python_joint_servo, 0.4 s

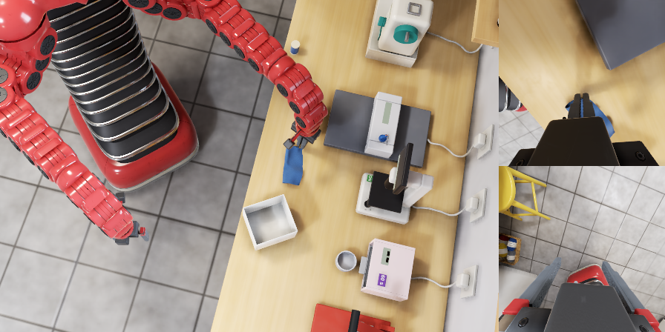R joints 59 33 -37 1 9 -32 47, 648 -203 42, 0 0 -100, -52 -85 0, 80. L joints 57 32 -23 0 4 -31 101, 653 395 27, 0 0 -100, 93 36 0, 4. Torso joints 562. Camera 1081 -95 1657, -26 18 -95, 52 86 2
right.servo_j([1.031, 0.576, -0.640, 0.016, 0.151, -0.560, 0.812])
right.gripper.move(0.080)
left.servo_j([1.000, 0.555, -0.407, 0.003, 0.070, -0.548, 1.762])
left.gripper.move(0.004)
torso.move(0.562)

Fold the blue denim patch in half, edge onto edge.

right.servo_j([1.032, 0.576, -0.640, 0.016, 0.151, -0.560, 0.812])
left.servo_j([1.010, 0.567, -0.433, 0.019, 0.079, -0.568, 1.567])
left.gripper.move(0.042)
